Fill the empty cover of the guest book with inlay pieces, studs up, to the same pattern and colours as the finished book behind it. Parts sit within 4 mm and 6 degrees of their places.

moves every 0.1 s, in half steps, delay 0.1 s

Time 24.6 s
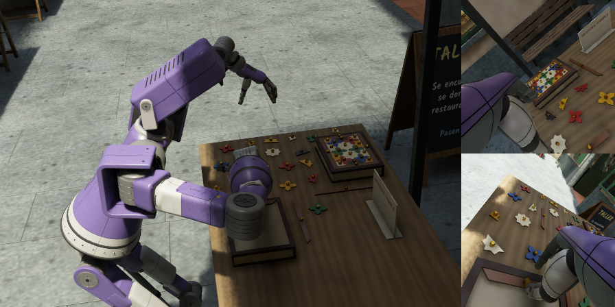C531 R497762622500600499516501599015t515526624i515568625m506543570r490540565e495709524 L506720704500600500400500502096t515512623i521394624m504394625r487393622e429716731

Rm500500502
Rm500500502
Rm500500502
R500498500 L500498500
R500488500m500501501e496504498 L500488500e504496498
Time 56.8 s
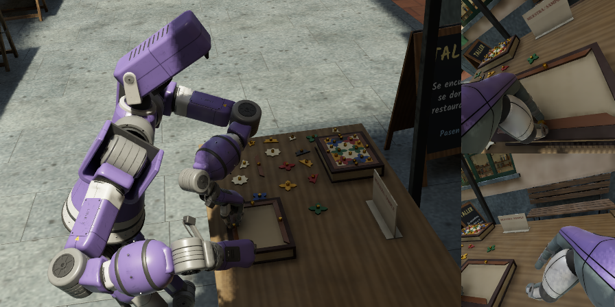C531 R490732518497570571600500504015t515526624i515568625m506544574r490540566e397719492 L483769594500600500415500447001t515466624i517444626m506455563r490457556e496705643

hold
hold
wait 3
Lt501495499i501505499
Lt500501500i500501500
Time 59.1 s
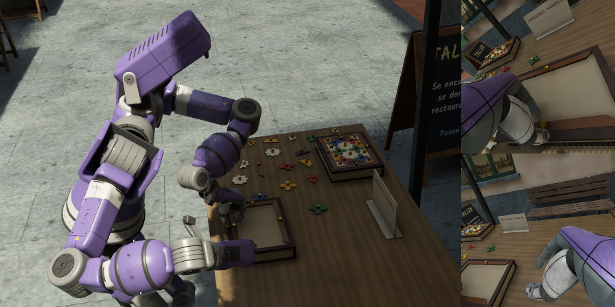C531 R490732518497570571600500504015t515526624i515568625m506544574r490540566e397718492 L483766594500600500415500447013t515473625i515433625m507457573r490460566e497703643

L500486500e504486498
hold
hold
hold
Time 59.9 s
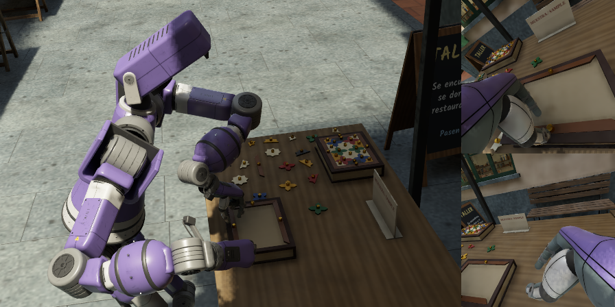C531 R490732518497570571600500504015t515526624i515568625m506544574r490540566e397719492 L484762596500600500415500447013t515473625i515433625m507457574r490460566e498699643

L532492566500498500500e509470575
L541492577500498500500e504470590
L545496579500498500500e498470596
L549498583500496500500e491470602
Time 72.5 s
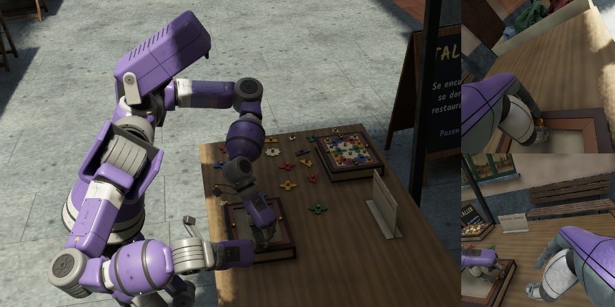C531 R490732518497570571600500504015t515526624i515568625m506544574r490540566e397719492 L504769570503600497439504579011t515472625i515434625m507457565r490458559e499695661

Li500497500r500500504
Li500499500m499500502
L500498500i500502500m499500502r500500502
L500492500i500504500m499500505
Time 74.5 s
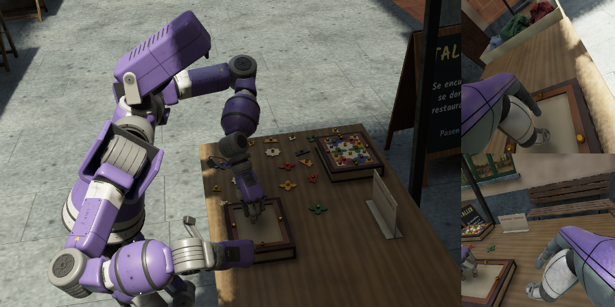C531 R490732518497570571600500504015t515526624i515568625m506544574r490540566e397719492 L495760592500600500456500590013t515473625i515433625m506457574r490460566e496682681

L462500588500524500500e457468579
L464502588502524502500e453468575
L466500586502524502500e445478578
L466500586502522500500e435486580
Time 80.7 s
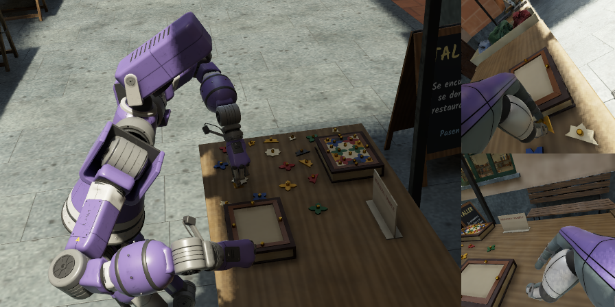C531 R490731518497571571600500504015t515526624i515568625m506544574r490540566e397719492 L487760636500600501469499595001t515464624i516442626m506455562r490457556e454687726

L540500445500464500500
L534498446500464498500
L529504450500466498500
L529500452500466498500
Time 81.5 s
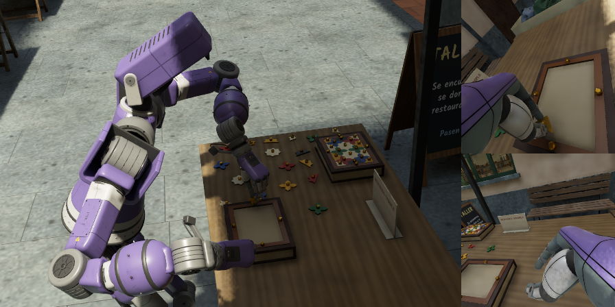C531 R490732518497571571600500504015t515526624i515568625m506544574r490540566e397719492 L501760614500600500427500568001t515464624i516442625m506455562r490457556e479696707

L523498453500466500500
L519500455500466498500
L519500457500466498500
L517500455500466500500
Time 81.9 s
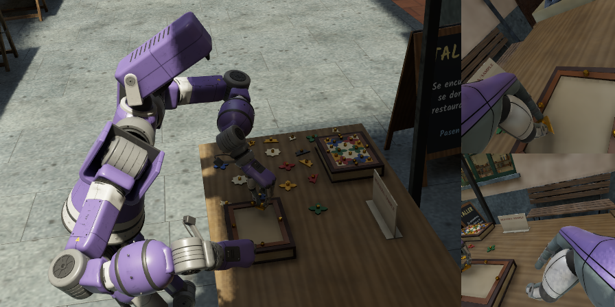C531 R490732518497571571600500504015t515526624i515568625m506544574r490540566e397719492 L506760604500600500412500548001t515464624i516442625m506455562r490457556e488700694

L517500457500468500500
L517500455502466500500e525512425
L517500455502466498500e523510423
L515502455500468498500e517510427
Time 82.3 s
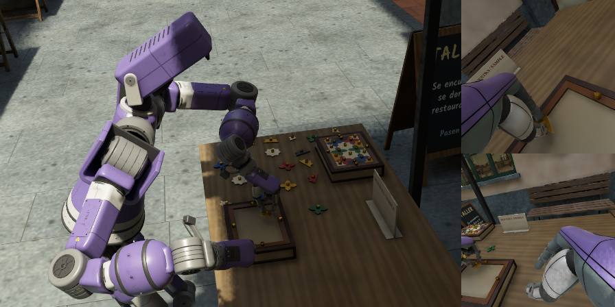C531 R490732518497571571600500504015t515526624i515568625m506544574r490540566e397719492 L510759595499600500403499525001t515464624i516442625m506455562r490457556e494704679

L515504457500468500500e515504427
L515500455500466500500e511500425
L515504455500466500500e507508424
L515506457500468498500
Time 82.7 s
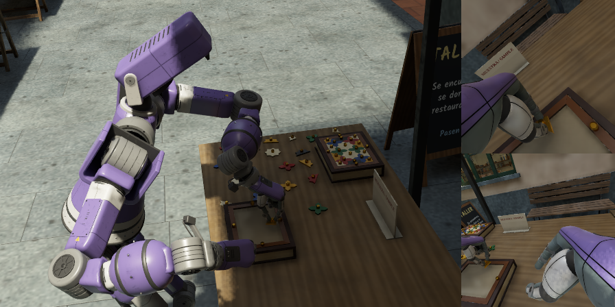C531 R490732518497571571600500504015t515526624i515568625m506544574r490540566e397719492 L513760586499600500400499500001t515464624i516442625m506455562r490457556e497706663

L513514463500474498500
L512520469500480500500
L509526479500488500500
L507526486500494500500
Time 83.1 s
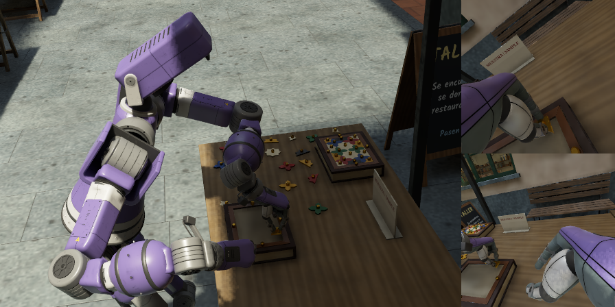C531 R490732518497571571600500504015t515526624i515568625m506544574r490540566e397719492 L516763578499600500402499482001t515464624i516442625m506455562r490457556e497709650

L502516494
L500506498
hold
hold
L500500500500498500500
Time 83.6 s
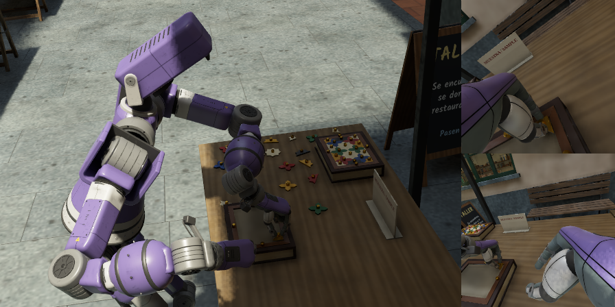C531 R490732518497571571600500504015t515526624i515568625m506544574r490540566e397719492 L516766577499600500402499481001t515464624i516442625m506455562r490457556e496711647

L502502502
L502504502500498500500
L500504500
L498504500t502490497
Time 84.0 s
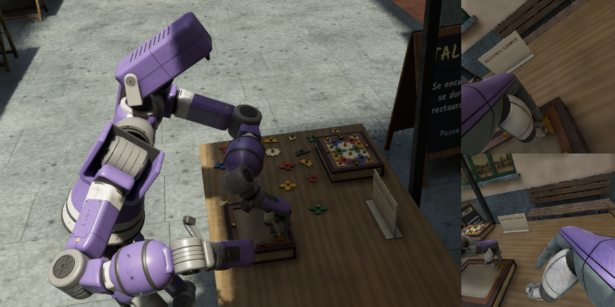C531 R490732518497570571600500504015t515526624i515568625m506544574r490540566e397719492 L517767577499600500402499479001t515464624i516442625m506455562r490457556e496711647

L500504500
L500504500
hold
L500504498
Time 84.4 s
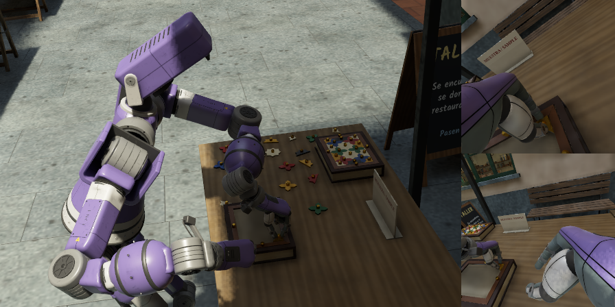C531 R490732518497570571600500504015t515526624i515568625m506544574r490540566e397719492 L516768577499600500402499479001t516464624i516442625m506455562r490457556e496712647

hold
L502504500
L502502500
L500502500
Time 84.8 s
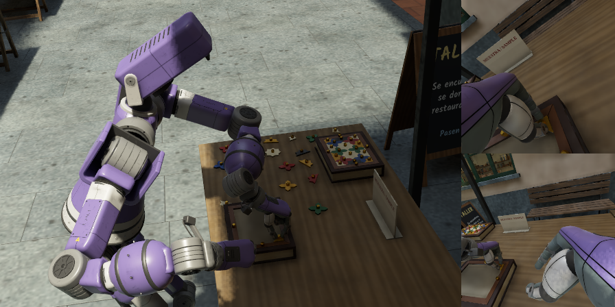C531 R490732518497570571600500504015t515526624i515568625m506544574r490540566e397719492 L517768577499600500402499479001t516464624i516442625m506455562r490457556e495712647

L500502498
hold
hold
hold
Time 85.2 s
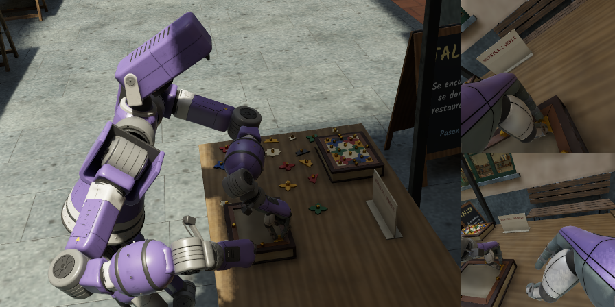C531 R490732518497570571600500504015t515526624i515568625m506544574r490540566e397719492 L517769577499600500402499479001t515464624i516443625m506455562r490457556e495712647

Lt501495499i501504499
Lt500499500i500501500
Lt500501500i500499500
Lt500501500i499498500
Lt500502500i499497500
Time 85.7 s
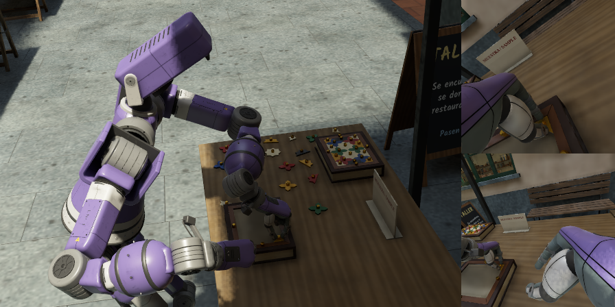C531 R490732518497570571600500504015t515526624i515568625m506544574r490540566e397719492 L517769577499600500402499479003t515466625i516442626m506455562r490457556e495712647

Lt500502500i499497500
Lt500507500i499491500m500501504r500502504
Lt500505500i499491500r500501505
Li499491500m500501508r500501505
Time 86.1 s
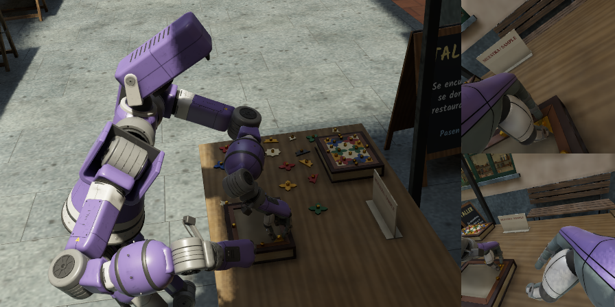C531 R490732518497570571600500504015t515526624i515568625m506544574r490540566e397719492 L517769577499600500402499479009t515470625i515437625m506456564r490458558e495712647

Lm500500505r500501506
hold
Lm500500502r500501504
Lm500500502
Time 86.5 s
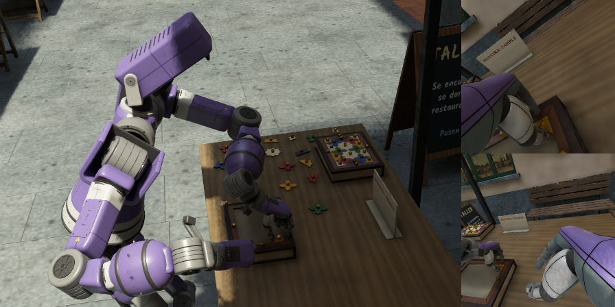C531 R490732518497570571600500504015t515526624i515568625m506544574r490540566e397719492 L517769577499600500402499479014t515472625i515430625m507456570r490459564e495712647

Li500501500m500500502
L500498500m500500502
L500494500i500502500m500500502
L500488500i500503500m500500502
L500482502
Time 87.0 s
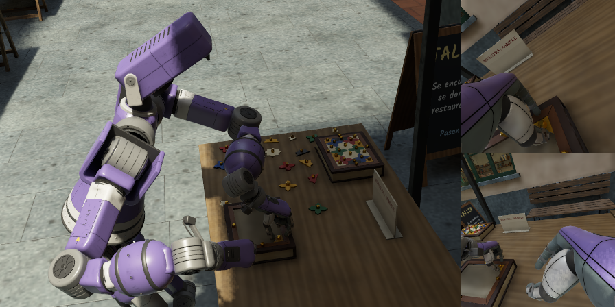C531 R490732518497570571600500504015t515526624i515568625m506544574r490540566e397719492 L517768577499600500402499479014t515473625i515431625m507457573r490460566e495712647

L500480502e504484500
L500482500
L498486498i500501500
hold
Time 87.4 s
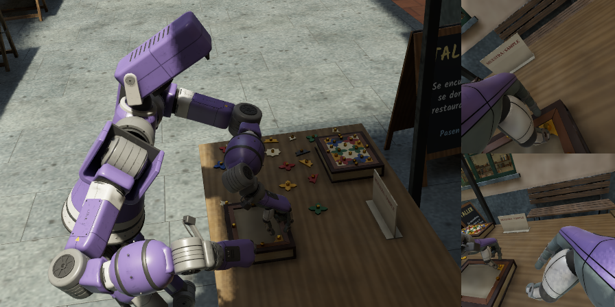C531 R490732518497570571600500504015t515526624i515568625m506544574r490540566e397719492 L517764577499600500402499479013t515473625i515433625m507457574r490460566e496710647

L500498500
hold
hold
L503494516
L508488537500498498500
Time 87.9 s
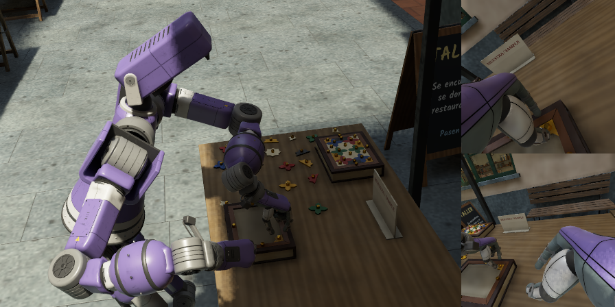C531 R490732518497570571600500504015t515526624i515568625m506544574r490540566e397719492 L516763577499600500402499480013t515473625i515434625m507457574r490460566e496709647

L512488559
L515490575500498500500e503488572
L518492585500498500500e501486582
L520496590500496500500e494486586
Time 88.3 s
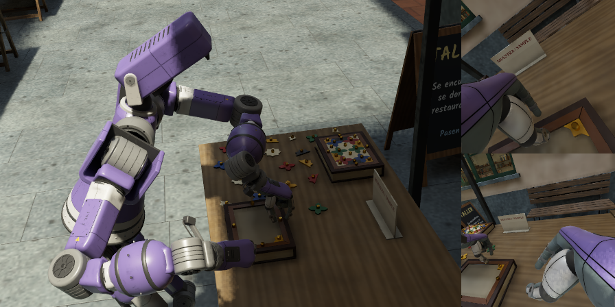C531 R490732518497570571600500504015t515526624i515568625m506544574r490540566e397719492 L519761590500600500402500478013t515473625i515434625m507457574r490460566e497708658

L520498592
L522498594
L520500592500498502500
L520498594e470482584
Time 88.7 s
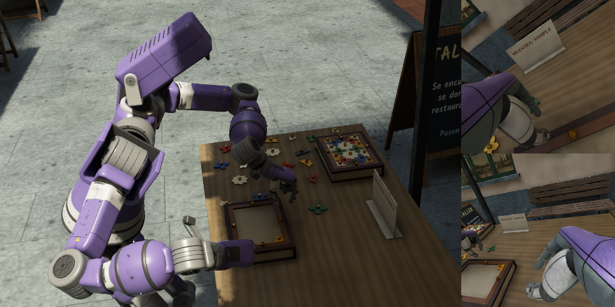C531 R490732518497570571600500504015t515526624i515568625m506544574r490540566e397719492 L524760610500600500403500477013t515473625i515434625m507457574r490460566e494705677

L520500596502496500500e466478582
L518500595e461482578
L518502595e457486577
L518500593500498500500e453484571
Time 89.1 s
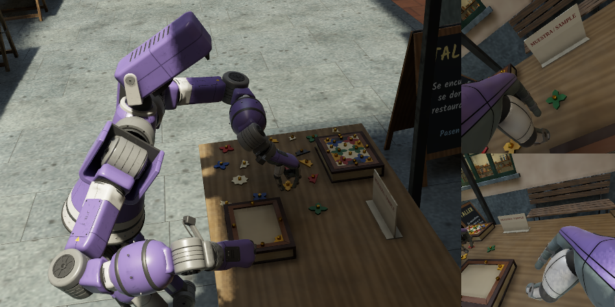C531 R490732518497570571600500504015t515526624i515568625m506544574r490540566e397719492 L528760630500600500403500475013t515473625i515434625m507457574r490460566e487702695

L518500591500496500500e452484565
L520498592e448482561
L520504594500498500500e446484557
L520500596500498500500
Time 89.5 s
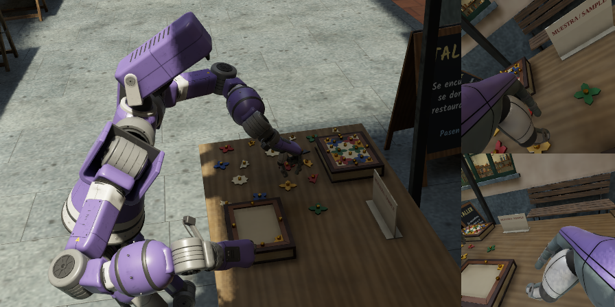C531 R490732518497570571600500504015t515526624i515568625m506544574r490540566e397719492 L532760650500600500404500473013t515473625i515434625m507457574r490460566e477698709

L520500596500496500500
L518498591
L520498596500496500500
L520500594
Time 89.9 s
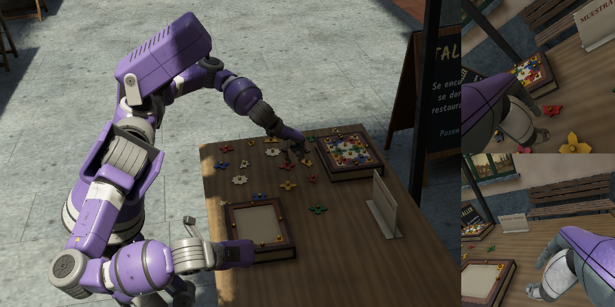C531 R490732518497570571600500504015t515526624i515568625m506544574r490540566e397719492 L536760670500600500404500471013t515473625i515434625m507457574r490460566e465696719

L520504592500498500500
L520506592500498500500e469486518
L520512594
L520516594500498498500
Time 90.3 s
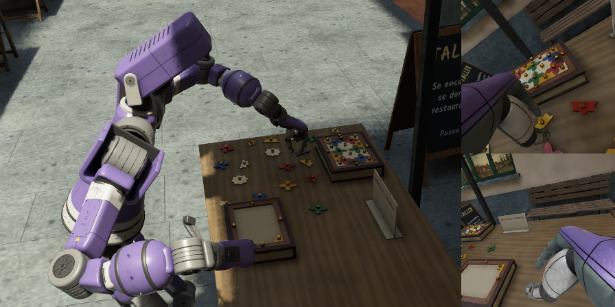C531 R490732518497570571600500504015t515526624i515568625m506544574r490540566e397719492 L540761689500600500405500469013t515473625i515434625m507457574r490460566e457693724

L518522593500496500500
L518522587
L517526575
L512530559502498498500
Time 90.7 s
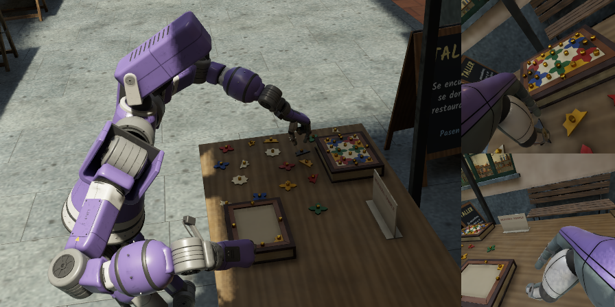C531 R490732518497570571600500504015t515526624i515568625m506544574r490540566e397719492 L544766709499600499405499468013t515473625i515434625m507457574r490460566e453693726

L509528541
L504524524
L501516510
hold
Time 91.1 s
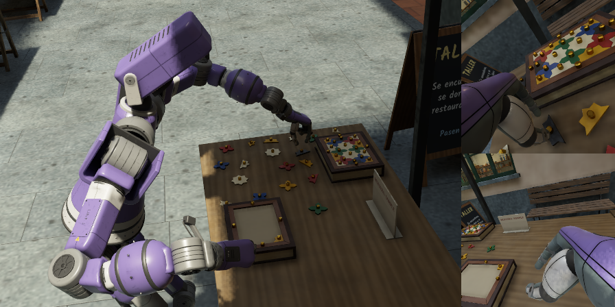C531 R490732518497570571600500504015t515526624i515568625m506544574r490540566e397719492 L546771716500600500406500467013t515473625i515434625m507457574r490460566e454695725

L500500500
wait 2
L500506500
L500514502
L500520502
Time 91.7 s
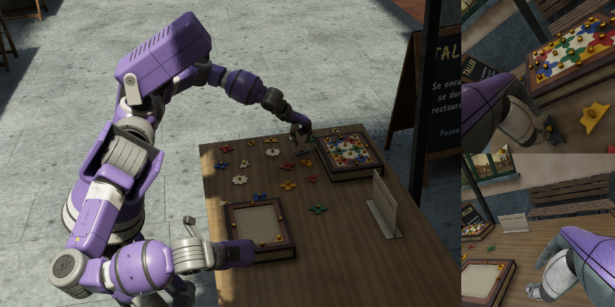C531 R490732518497570571600500504015t515526624i515568625m506544574r490540566e397719492 L546772716500600500406500467013t515473625i515434625m507457574r490460566e454695725

L500524502498500500500
L500524500e508502497
L498524498
L500518500
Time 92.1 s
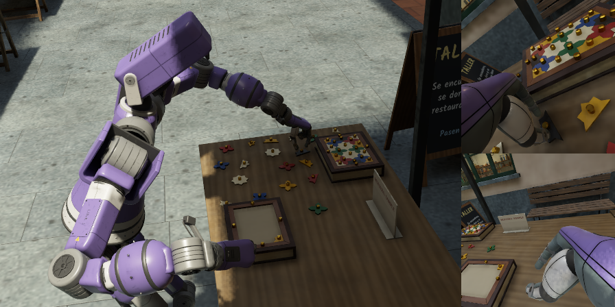C531 R490732518497571571600500504015t515526624i515568625m506544574r490540566e397719492 L545777717500600499406500467013t515473625i515434625m507457574r490460566e455697724

L500512502
hold
L500502500
hold
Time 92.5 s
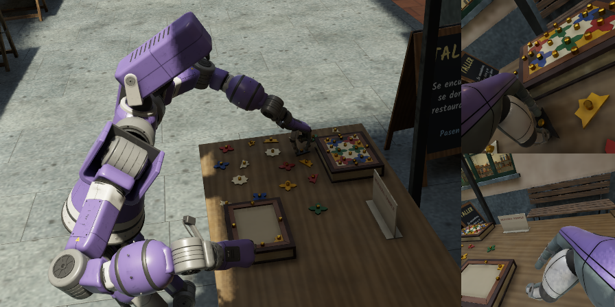C531 R490732518497570571600500504015t515526624i515568625m506544574r490540566e397719492 L545780717500600500406500467013t515473625i515434625m507457574r490460566e456698724

hold
Lt500494500i501505500
hold
Lt500493500i500506500
Lt500493499i500505500
Lt500493499i500505500
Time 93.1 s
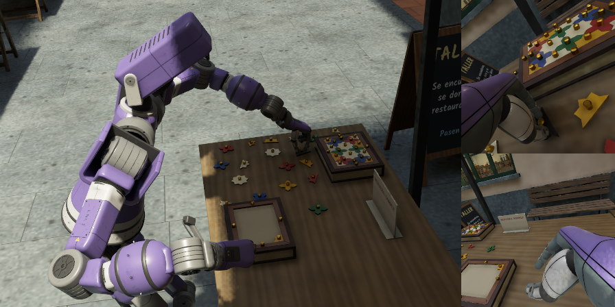C531 R490732518497570571600500504015t515526624i515568625m506544574r490540566e397719492 L545780717500600499406500467005t515468625i515439626m507457574r490460566e456698724

Lt500493499i500501499
Lt500499499i500503499
L500492500t501495498i501507498m500500499r500500499
L500476500t501492497i502511497m500500497r500500497
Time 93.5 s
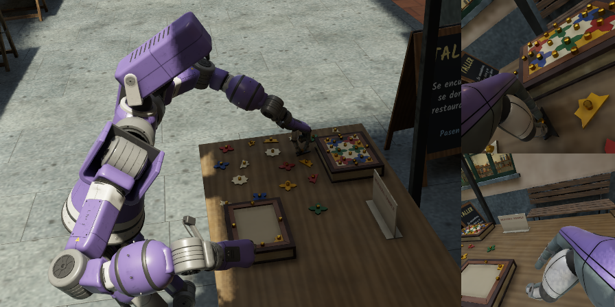C531 R490732518497570571600500504015t515526624i515568625m506544574r490540566e397719492 L545780717500600500406500467001t515464625i516440626m507457574r490460566e456698724

L500454494
R500500500 L495436484i501508497m500500497r500500497
L490430465500502500500m500500497r500500497
L484442445500504502500m500500497
